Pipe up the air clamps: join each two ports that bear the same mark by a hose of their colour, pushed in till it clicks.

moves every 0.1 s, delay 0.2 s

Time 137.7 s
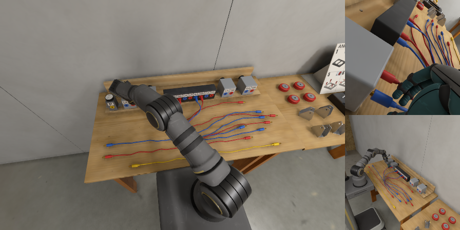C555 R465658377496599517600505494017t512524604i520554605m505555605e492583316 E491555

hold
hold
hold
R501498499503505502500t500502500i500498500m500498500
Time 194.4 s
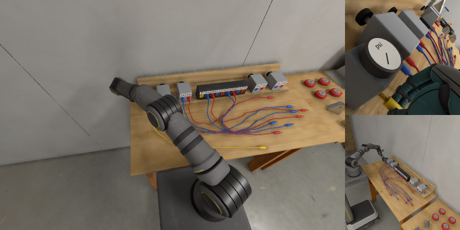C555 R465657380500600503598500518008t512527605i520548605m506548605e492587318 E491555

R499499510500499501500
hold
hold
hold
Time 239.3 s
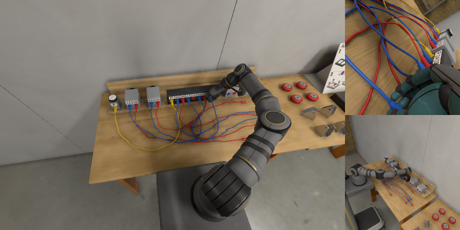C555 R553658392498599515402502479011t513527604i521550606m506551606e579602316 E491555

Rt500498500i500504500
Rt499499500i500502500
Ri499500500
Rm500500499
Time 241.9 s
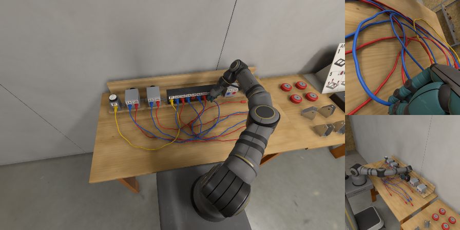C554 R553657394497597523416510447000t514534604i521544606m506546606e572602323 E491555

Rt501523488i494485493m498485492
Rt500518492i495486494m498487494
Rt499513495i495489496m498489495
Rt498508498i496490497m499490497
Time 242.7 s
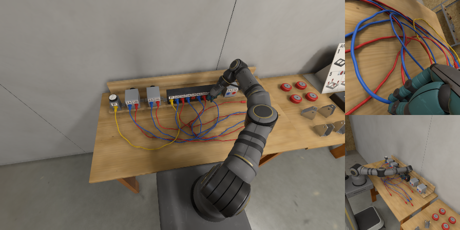C555 R553657394497597523416510447000t516536605i524547607m507549608e571602324 E491555

R498501495t496488500i497508499m499506498e511499490
R497500496t497488500i499512499m500509499e507500494
R498497497t498489500i498509498m499508500e505500495
R499496497t499494500i499504499m499504500e503498497
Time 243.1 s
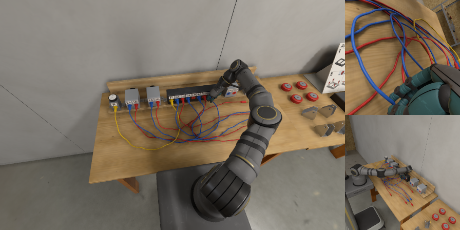C555 R553657392497597523416510447010t514528604i521551606m506551605e574601320 E491555

R500490498t500498500i499500500e502494497
R501484497t500501500e503491495
R505478491499507500500e513489485
R510477483499516500500
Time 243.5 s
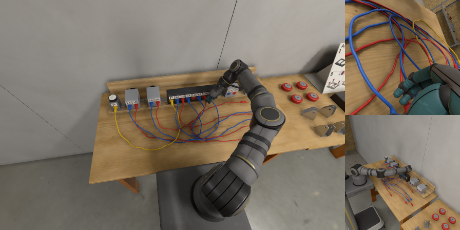C555 R552656391497597523416510447024t512521604i520557605m505557605e575601319 E491555

R516480474498526501500
R520485469498531501500
R522491466498534502500
R524495466498535502500
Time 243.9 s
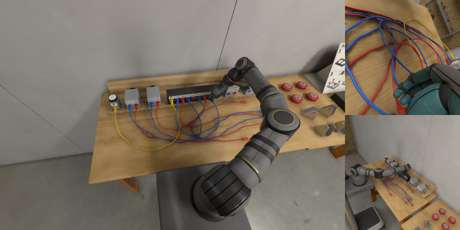C555 R556648385501598522407509465022t512522604i520557606m505557605e585594306 E491555

R524497465498536503500
R524498465498535503500
R524500465498535503500e509485441
R524501466498535503500
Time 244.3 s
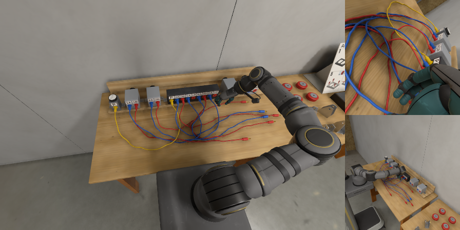C555 R565646373508598518400507507022t512522604i520557606m505557605e593588286 E491555

R525503466499535503500
R525504466499535503500
R525506466500535503500
R524506466500536503500
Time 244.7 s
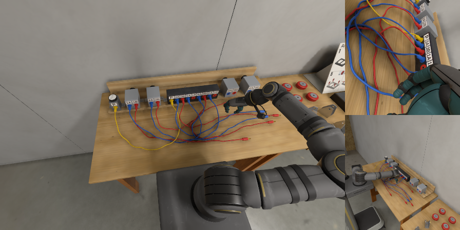C555 R572646362511599513409504542022t512522604i520557606m505557605e594583271 E491555

R524508467500535503500
R523510467500535503500
R523515469501535502500
R521520471501535502500
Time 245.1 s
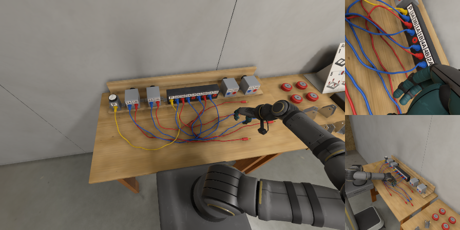C555 R582649349512599508439501580022t512522604i520557606m505557605e587574252 E491555

R516527478501533502500
R511531485501529502500
R507524493501520501500
R504512497
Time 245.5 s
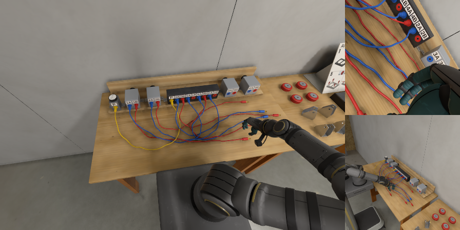C555 R588655340511599505472499596022t512522604i520557606m505557605e580566249 E491555

hold
hold
hold
hold
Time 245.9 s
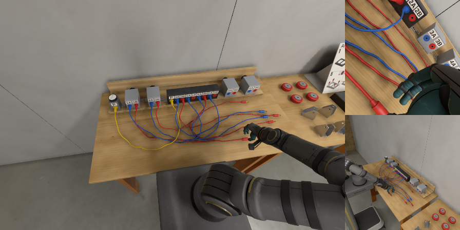C555 R590661337511599504490497599022t512522604i520557606m505557605e578561255 E491555

hold
hold
R499501501
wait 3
R498504501500501500500
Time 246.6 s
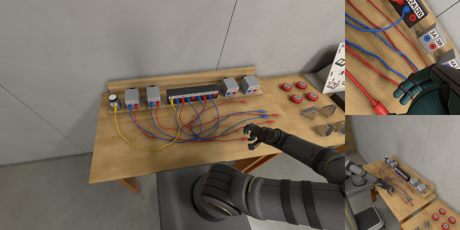C555 R590661337511599504489498599022t512522604i520557606m505557605e578561255 E491555

R497508501500502500500
R497514501500503500500
R498517500
R499516500
R499513500
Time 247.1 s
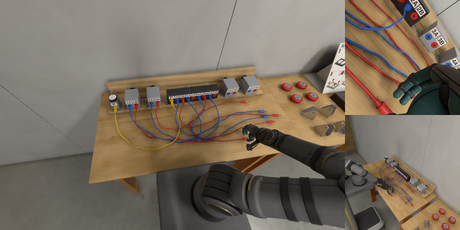C555 R589664338511599503492498600022t512522604i520557606m505557605e579560259 E491555

R499508501
hold
hold
hold
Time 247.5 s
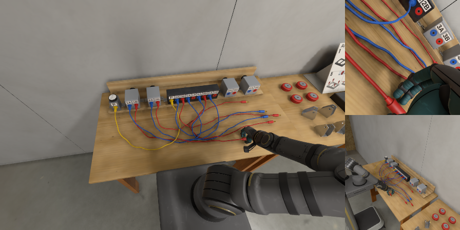C555 R589668338511599503492497600022t512522604i520557605m505557605e580561262 E491555

Rt501505500i500495500m500495500
R500501501
R500501500500499500500i500494500m500495500
Rt500504500i500493500m500495500
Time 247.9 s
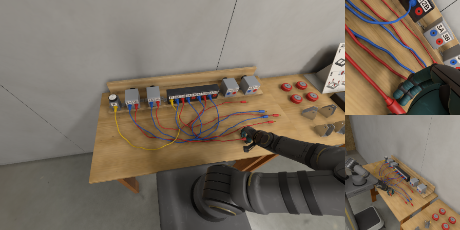C555 R589668338511599504492497600017t513525604i520555606m505553605e580561262 E491555

R500501499499499500500t500504500i500493499m500495500
R500499500499498500500t500499500i500492499m500499500
R498488502499495500500t500501500i500496499m500498499
R495474504499490500500t501508498i499496499m500496498
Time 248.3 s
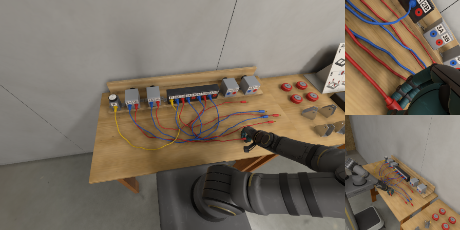C555 R589668338511599504491497600011t513526605i520550606m505550606e580562261 E491555

R487460510499481500500t502516495i499495498m500494497
R479454517500472500500t502519493i499493497m500492496
R469458526500466500500
R460467532500464500500i498491497e523530507
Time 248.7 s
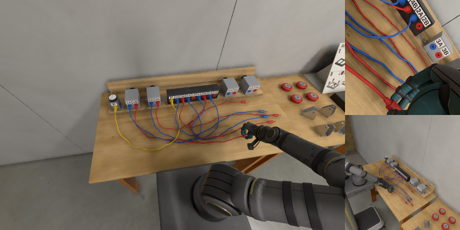C555 R585657340510599504472499596009t513528604i520549606m506549605e581566251 E491555

R453479537500464500500e526526528
R450487540500465500500e525525542
R449493540500465500500
R449497540499465500500
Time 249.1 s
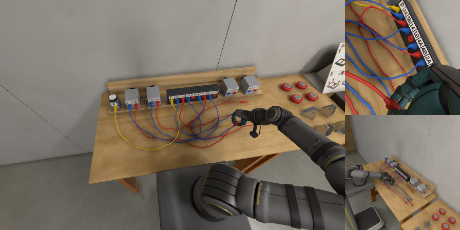C555 R570648352508599508434499575008t513528604i520549606m506549605e589575257 E491555

R449499540500464500500
R449502541500464500500
R449505540500465499500
R449507540500465499500
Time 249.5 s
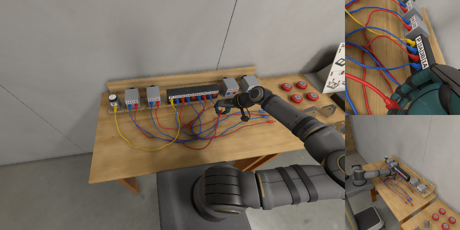C555 R553647366504599510409499541008t513528604i520549606m506549605e593583279 E491555

R451511540500465499500
R454516540500466500500
R465523534500474500500
R476525526501483500500
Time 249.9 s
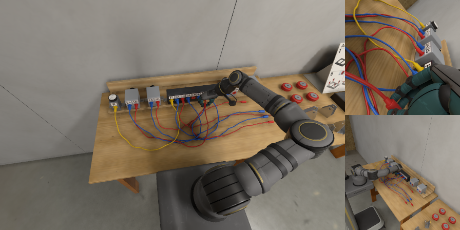C555 R536650380500599511400500500008t513528604i520549606m506549605e586592304 E491555

R488518514501492500500
R495509506
hold
hold
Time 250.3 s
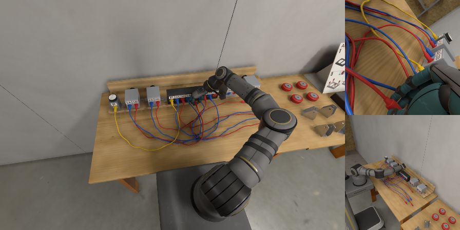C555 R529657386498599511401500484008t513528604i520549606m506549605e579598315 E491555

hold
hold
hold
R501499500t503517494
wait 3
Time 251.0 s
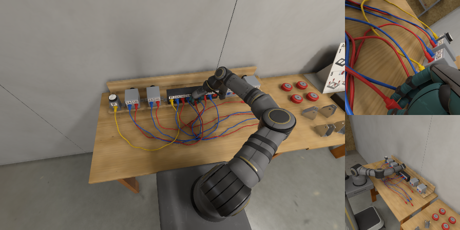C555 R529657386498599511401500485008t513528604i520549606m506549605e580598315 E491555

R499499502499501499500t503519493i498490496m498491496
R498499504t503521492i498489496m498490496
R498499507t503522491
R498499508499501500500
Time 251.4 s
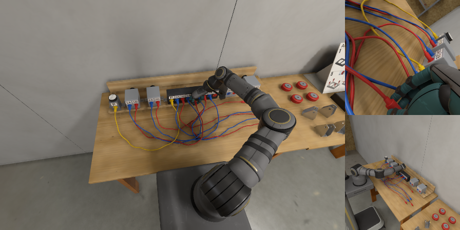C555 R529657387499599510401501485008t513528604i520549606m505548605e579598315 E491555

R498499509i497489495
R498499509
R498500510
R499500512
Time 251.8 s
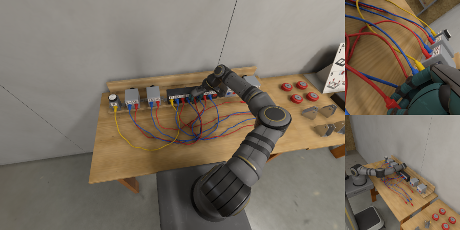C555 R529657389499600509401500486008t513528604i520549606m505548605e576598318 E491555

hold
hold
Rt500520492m500489495
hold
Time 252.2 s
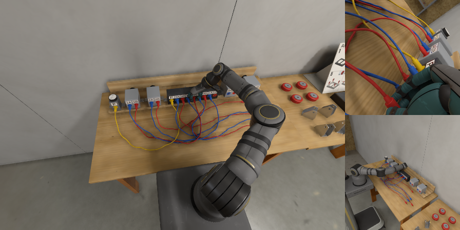C555 R528657392499600509401500486008t515529604i520549606m505549606e574599320 E491555

hold
R500500501t499511497i499494498m499495498
R501500498500499499500t500501500i500500501m499500500
R504502490501492499500t500499500i500501500m500501500e506503495
R506504482502486499500t500499500i500501500m500501500
R506504482501487499500t501498499i500502499m500502499
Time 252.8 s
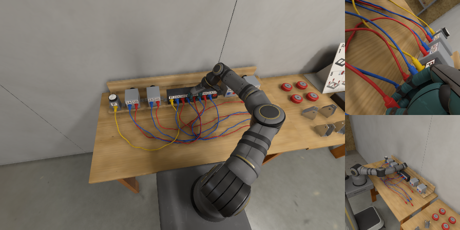C555 R528657391500600509401501485010t515527605i520550606m505550606e575599319 E491555

Rt501498500i500503500m500503500
Rt500498500i500503500m500503500
Ri500503500m500503500
Rt499499500
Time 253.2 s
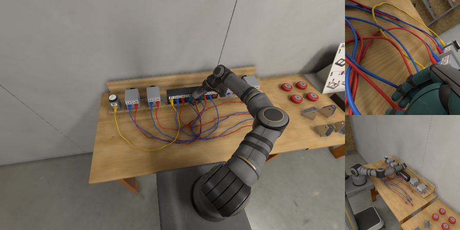C555 R530658386499599511404502472014t515525604i520553606m505552606e577600318 E491555

R500500500501499500500t497502500i500495499m501496499
R500500500501492500500t498504500i500494500m501495500
R501500499502485499500m500495500
R501500499503479498500t499504500i500495500m500495500
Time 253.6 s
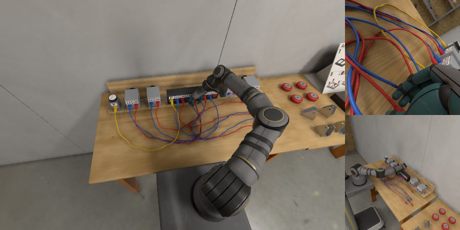C555 R530658386499599511405503470012t513526604i520551605m506551605e577600318 E491555

R500500500503479498500t499504500i500494500m500495500
R500500500502484499500t500504500i500494500m500495500
Rt500499500i500493499m500494500
Ri500492498m500499500
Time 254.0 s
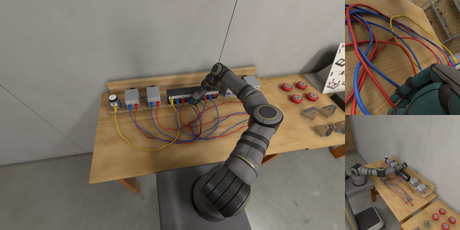C555 R530658386498599514414505449004t513529605i521547607m506546606e573600321 E491555

Rt501517494i497489496m499493496
Rt503532486i494484493m498487492
R501500502t505540477i492480489m498482488
R500500503
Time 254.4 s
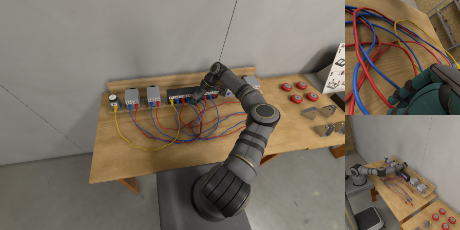C555 R530658386497599514416505447001t513530605i521543606m506543605e572600322 E491555

R500500504t505539476i492480489
R499500507
R499500509m498482488
R498500512t505537477
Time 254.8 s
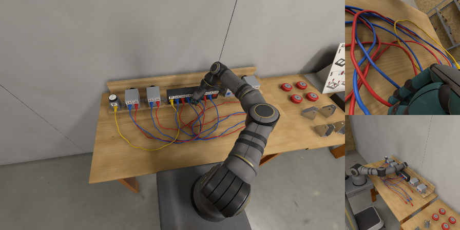C555 R530658387498599514416505447000t513532604i521543606m505544605e571601323 E491555

R497500515
R497500516501501500500i492478489
R497501516
R499501514m497479487
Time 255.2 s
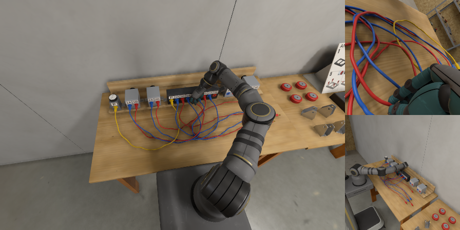C555 R529658389498599513416505446000t514534604i521544606m506545606e569601325 E491555

Rt504536477
hold
hold
R500501503501501500500
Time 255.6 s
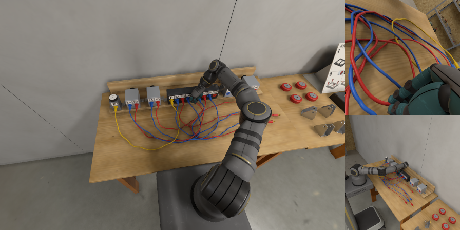C554 R529657391498599512416505446000t515534604i522544606m506546606e567601327 E491555

R500500497501500500500t501526486i494485493m498485492
R499500496t499506496i498501499m499500497
R498499497500500500500t498490500i500512500m500510499
R497497498t498488500i499513499m501513500
R498494498t498488501i498511498
